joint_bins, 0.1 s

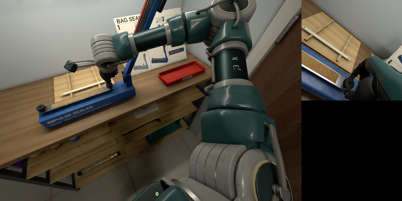R joints 119 49 -118 116 -112 69 -97, 549 -158 100, -1 0 -100, 98 -20 -1, 10, tips 16 30 124, 15 66 125, 7 44 66, -10 40 59, -21 40 53. Torso joints 513. Base. Camera 114 -51 470, 51 -40 -77, -62 -79 0

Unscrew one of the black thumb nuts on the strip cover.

128 135 127 124 143 107 83 0 128 127 129 128 128 128 128 128 128 128 128 128 128 129 127 128 128 128 128
